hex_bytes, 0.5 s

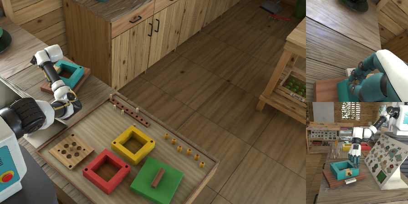R -457 1183 1304, 0 100 0, -57 0 82, 3, tips 15 36 124, 24 53 126, 6 55 125, -10 43 56, -22 42 51. Base. Camera 1288, 7 72 69, 100 -10 0

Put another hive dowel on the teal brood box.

7FD805804800800800ADF7F47668027F68C97F88098B47FE8057E984F7F77FE829800800800
